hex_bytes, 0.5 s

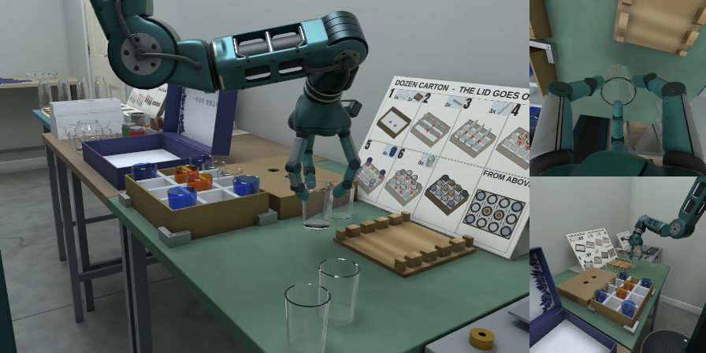R 86 244 774, 0 100 0, 24 0 -97, 47, tips 0 -31 152, 29 17 152, -27 16 152. Base. Camera 363, 0 28 96, 100 0 0

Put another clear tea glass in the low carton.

6B25F45AD80280A77DC7E800800800800800800800800800800800800
